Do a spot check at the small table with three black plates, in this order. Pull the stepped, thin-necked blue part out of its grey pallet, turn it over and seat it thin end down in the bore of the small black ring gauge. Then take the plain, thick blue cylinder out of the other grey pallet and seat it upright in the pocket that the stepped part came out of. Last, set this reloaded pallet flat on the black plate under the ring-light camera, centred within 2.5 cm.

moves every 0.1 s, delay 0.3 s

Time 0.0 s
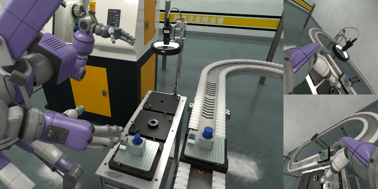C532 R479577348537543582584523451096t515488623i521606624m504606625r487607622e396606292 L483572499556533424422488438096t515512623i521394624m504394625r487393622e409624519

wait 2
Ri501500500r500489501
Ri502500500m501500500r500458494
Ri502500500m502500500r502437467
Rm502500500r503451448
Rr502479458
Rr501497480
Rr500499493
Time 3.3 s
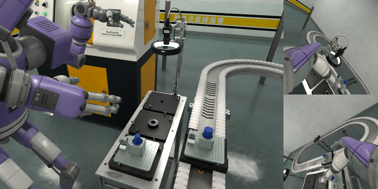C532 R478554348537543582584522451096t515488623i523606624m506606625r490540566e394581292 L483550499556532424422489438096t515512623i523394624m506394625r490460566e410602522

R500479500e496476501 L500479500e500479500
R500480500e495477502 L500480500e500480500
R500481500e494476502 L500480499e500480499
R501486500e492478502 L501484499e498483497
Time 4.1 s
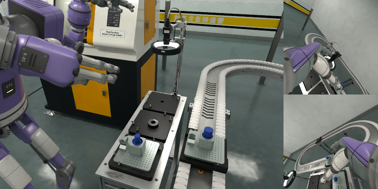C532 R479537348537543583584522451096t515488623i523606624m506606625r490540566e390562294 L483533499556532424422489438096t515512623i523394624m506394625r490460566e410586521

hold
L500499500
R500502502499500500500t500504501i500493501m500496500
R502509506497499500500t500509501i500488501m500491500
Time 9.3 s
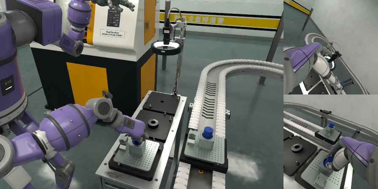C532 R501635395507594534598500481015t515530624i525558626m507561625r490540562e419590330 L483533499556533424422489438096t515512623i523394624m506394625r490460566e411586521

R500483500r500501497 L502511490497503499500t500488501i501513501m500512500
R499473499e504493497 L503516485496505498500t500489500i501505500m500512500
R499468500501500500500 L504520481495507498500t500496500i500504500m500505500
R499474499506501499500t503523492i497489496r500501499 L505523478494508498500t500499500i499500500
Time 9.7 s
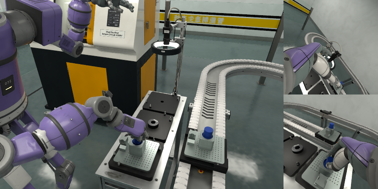C532 R501632395507594534598500481015t515530624i525558625m506561625r490541559e419589330 L484535497554531422421488440085t515504624i523406626m506402625r490460566e410588519

R499483497512501497500 L506527474494508498500t500494501i500504500m500503500r500500499
R497491497517500496500 L507530471493509497500t500497500i500501500m500502500r500500501
R497493497519500496500m500490496r500501499 L507531470493510497500t500495500i500502500m500503500r500500499
R497495497520501496500 L507533469492510497500t500501500i500499500m501500500r500500501
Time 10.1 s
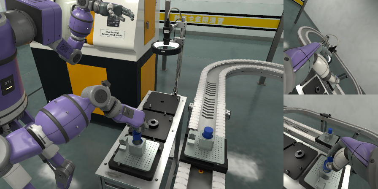C532 R500622395509591541598499480015t515530624i524558626m506560625r490542557e418588327 L486545487547523415415486450075t515498625i523409626m506408625r490460566e407598511

R498495497520501495500 L507533469492510497500
R497495497519501495500 L507532470492510497500t500502500
R497495497519501495500 L507533469492510497500
R497496498519501496500 L507533469493510498500
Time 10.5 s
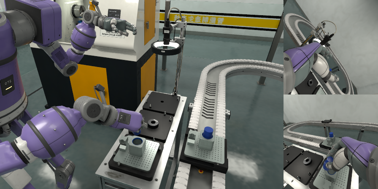C532 R499619395515575564598499479015t515530624i524558626m506561625r490543556e409592322 L488558474535511407408485464071t515496625i524410626m507410625r490460566e403608498

R498496498519501496500 L508533469493510498500e498514467
R497496498520501495500 L508532469493510497500e495509475
R497496498520501495500 L508533468492510497500e489503491
R497496499519500495500 L507532469492510497500e489500501
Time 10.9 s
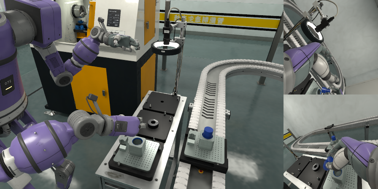C532 R498616395520554582597498477015t515530624i524558626m506561625r490543556e402595320 L490571461521500402403486480072t515497625i524409626m507410625r490460566e401615484

R497496500519500496500 L507533470492510498500e495500501
R498495499520501496500 L508534468493510498500e502502494
R498496498520501496500 L508533468493510497500e507502493
R498496498519501495500 L508533468493510497500e512503490
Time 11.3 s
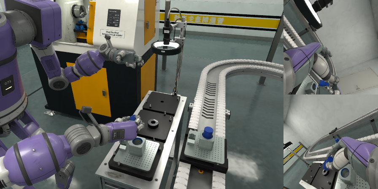C532 R497613395524528593597498476015t515530624i524558626m506561625r490543556e399594317 L493584447505487401401489496072t515497625i524409626m507410625r490460566e398616482

R498496498519501495500t504522492 L508533469493510497500e515502493
R497496501519501495500 L507531470493509498500e517502492
R497496501519501496500 L507528472494508498500e519501494
R497496501517500496500 L506525475494508498500e520501490
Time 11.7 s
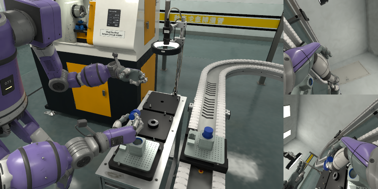C532 R496610394526500597596499474015t515530624i524558626m506561625r490543556e404588314 L496597434490476403401494512072t515497625i524409626m507410625r490460566e402617478

R498496501515500496500 L505522478495507498500e519501488
R499497501512500497500 L504518482496505498500e516500491
R499499500510500498500 L503514486497504499500e514499498
R499499500 L502508492e508499501
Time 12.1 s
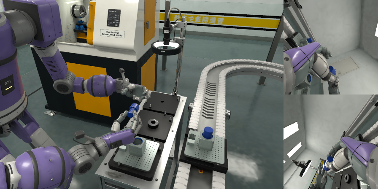C532 R495607394526475593596499473014t516530624i524559626m506560625r490543556e406591318 L498607424478468408403498524072t515497625i524409626m507410625r490460566e411618473

hold
R500499500
Rt501522493i497487495
L500499499t500498500i500502500m500503500
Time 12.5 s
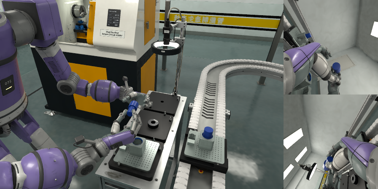C532 R495607394525466591596500473014t516530624i524559626m506560625r490543556e406593320 L498611420475465410404500527072t515497625i524409626m507410625r490460566e414618473

L501495492t500493500i500508500m500508500
L502490484t500489500i500511500m500512500
L501489477500501500500t500490500i500511500m500512500e503500498
L499492475t500490500i500512500m500512500e503499501
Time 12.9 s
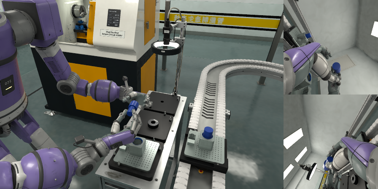C532 R495607394525466591596500473015t516530624i524559626m506560625r490543556e406593320 L498610418475466410404500527067t515494625i524412626m507413625r490460566e414618472

L498496478t500491500i500512500m500512500e501500499
L497498483t500491500i500513500m500512500
L498500490t500490500i500513500m500512500
Lt500489500i500501500m499498500
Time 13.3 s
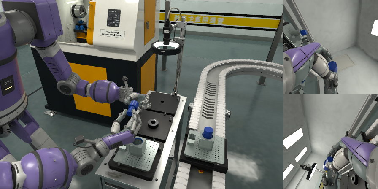C532 R495607394525466591596500473015t516530624i524559626m506560625r490543556e406593320 L498607409474466410404500528038t515482625i524428626m507429625r490460566e415618471

L499500499t500495498i499503498m499503498r500500499
Lt501484495i498509496m499509495r500500497
Lt502477492i498517495m499516494
Lt502473491i498516495m500516494r500500497
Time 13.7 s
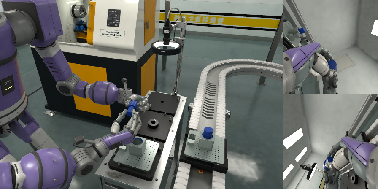C532 R495607394525466591596500473015t516530624i524559626m506560625r490543556e406593320 L498607407474466410404500528029t515476625i524432626m506431626r490460566e415618470

Lr500500497
Lt502473491r500500497
Lr500500497
Lr500499497
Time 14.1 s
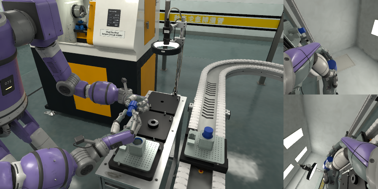C532 R495607394525466591596500473015t516530624i524559626m506560625r490543556e406593320 L498607406474466410404500528026t515475624i524435625m507434625r490460562e415618470

hold
Rt500522492 Lr500499497
hold
hold
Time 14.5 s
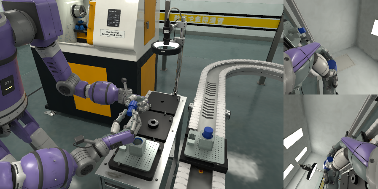C532 R495607394525466591596500473015t516530624i524559626m506560625r490543556e406593320 L498607406474466410404500528026t515475624i524435625m507434625r490459559e415618470

Lr500499499
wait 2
R501499500t500511497i499494498m500495498 L499499500
R501498500t500500501i500499500m500499500 L499498500
Rt500499500i500501500m500501500
R500499501500501500500t500499500i500502500m500502500
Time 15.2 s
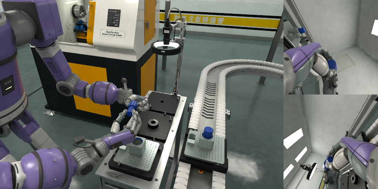C532 R495607394525466591596500473015t516530624i524559626m506560625r490543556e406592320 L498607406474466410404500528026t515475624i524435625m507434625r490458556e415618470

R500500501t500500499i500503500m500503500
R500500499t500499499i500503500m500503500 L500499500501500500500
R499500495499500501500t500493500i500511500m500509500r500499504 L501499503503499499500
R497500490497500501500t500486500i500515500m500513500r500499505 L502499508506499498500
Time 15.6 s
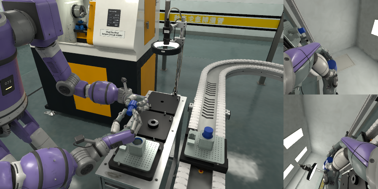C532 R495606394526466591596500473020t516526625i524560626m506562625r490543556e406593320 L498607407474466410404500528026t515476624i524435625m507434625r490458556e415618471

R496500486495499501500t500484500i500518499m500517500r500499505 L503499512509498497500
R495499483493499501500t500484500i500517499m500517500r500499505 L504499515512497496500
R494499480492499502500i500513500m500513500r500499505 L505500517514497496500
R493499478491499502500r500499504 L507501519516497495500
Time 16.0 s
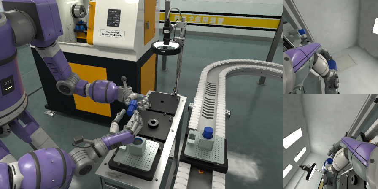C532 R494606392526469591596500472042t516517624i524574626m506573625r490542560e405591317 L498606408474472408404500527026t515476624i524435625m507434625r490458556e415617475

R492499475490499502500m500503500 L508502520517497495500t504473491r500499500
R491499472489499502500 L508504520517496494500
R490500471489499503500 L508506518517496494500
R489499470488499503500 L509507517517496494500
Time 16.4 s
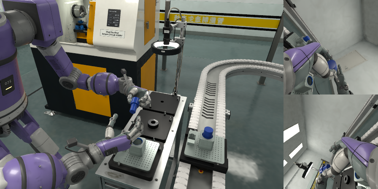C532 R491606382526483595597499474070t515504624i524589626m506589625r490540566e400584308 L501608417478497403402501522026t515476624i524435625m507434625r490457556e416613485

R488499470488499503500 L510508515517496495500
R488499471488498503500 L509509514517496495500
R487499470488498503500 L510510513518496495500
R487499471488499502500 L509511512518497495500
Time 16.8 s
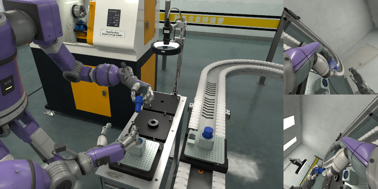C532 R487607371525498597597499475071t515504624i524589626m506589625r490540566e394574300 L505611423483519403402505518026t516476624i524435625m507434625r490457556e418609494

R487500471488499502500 L510511512518497495500
R488500472488498503500 L509511512517496494500
R488499471488498503500 L510511513517496494500t501472491m499514495
R487499471488499503500 L509512512518496495500
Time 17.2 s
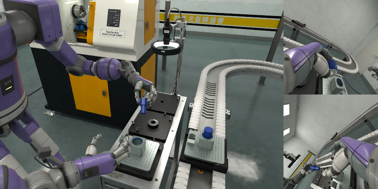C532 R482607359524516596597499476071t515504624i524589626m506589625r490540566e388564294 L509617429490544411401508515026t516476624i524435625m507434625r490457556e420604501

R487499473488499503500 L509512511517496495500
R488499473488499503500 L508513509517496494500
R489500474489498502500 L506515508517496494500
R490500476490498502500 L505517506518496495500
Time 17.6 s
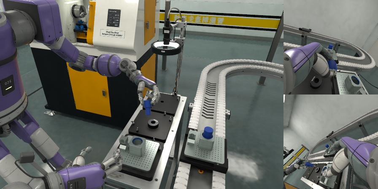C532 R476608347521533592598499478071t515504624i524589626m506589625r490540566e382553290 L513622434499566425401512512026t515476624i524435625m507434625r490457556e422600505

R491500479491499502500 L503518504517497495500
R492500482492499502500 L502517502516497495500
R493500485493499502500 L501516500514497496500
R494499487494500502500 L501513499511497496500
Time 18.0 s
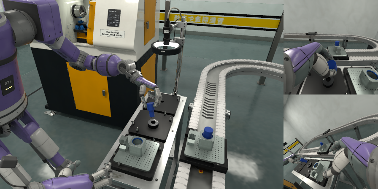C532 R471608336518547586598499480071t515504624i524589626m506589625r490540566e378546289 L516630438509582443402517510026t515476624i524435625m507434625r490457556e422602503

R495500489496500501500 L500510499509498497500
R496500492497499501500 L499508499507499498500
R498500496 L500504499504499499500
R500499499499500500500
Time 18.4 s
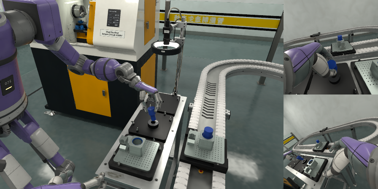C532 R469608330517556581598500480071t515504624i524589626m506589625r490540566e376541288 L517636439516590459403522510026t515476624i524435625m507434625r490457556e421605498

hold
R500500500
hold
L499502500502500499500
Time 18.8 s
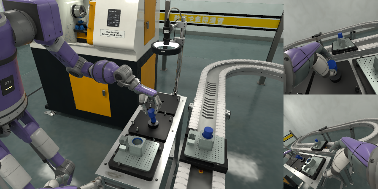C532 R468608328516557580598500481071t515504624i524589626m506589625r490540566e376540288 L517638439518592464403522510026t515476624i524435625m507434625r490457556e421606497

L499504501503500499500
L499506500
L499505500501500500500
L499504500501500500500
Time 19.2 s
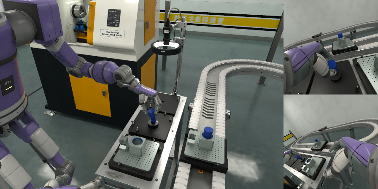C532 R468608328516557580598500481071t515504624i524589626m506589625r490540566e376540288 L517639439518592466403523510026t515476624i524435625m507434625r490457556e420607497

L498503500
L497502500
L499502500500500504500
L502502500501500509500
